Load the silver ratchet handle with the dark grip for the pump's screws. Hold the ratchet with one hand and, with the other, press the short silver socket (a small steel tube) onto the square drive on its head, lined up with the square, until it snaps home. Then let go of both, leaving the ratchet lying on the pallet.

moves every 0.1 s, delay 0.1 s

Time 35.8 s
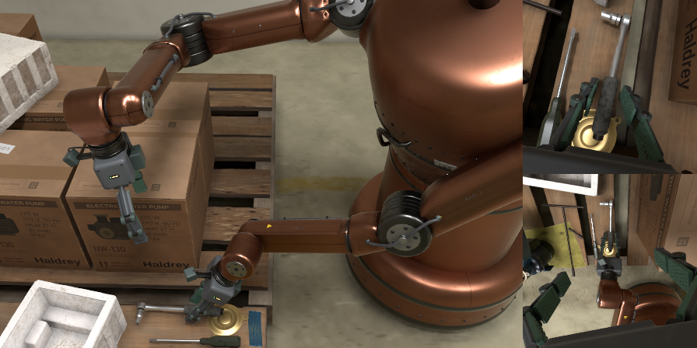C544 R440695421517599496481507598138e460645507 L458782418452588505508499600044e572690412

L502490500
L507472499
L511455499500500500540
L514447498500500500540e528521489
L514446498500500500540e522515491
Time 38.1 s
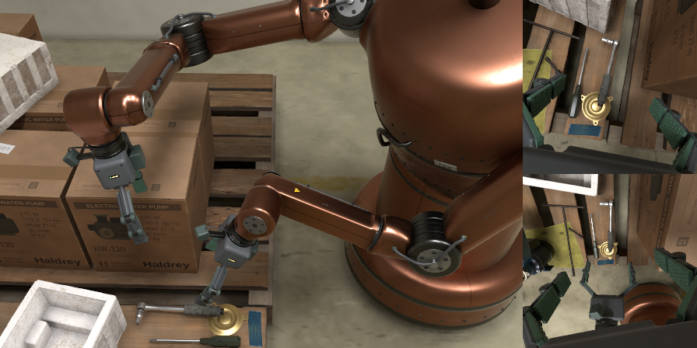C544 R440695421517599496481507598138e460644507 L468743417452587504508499600138e587701407

done
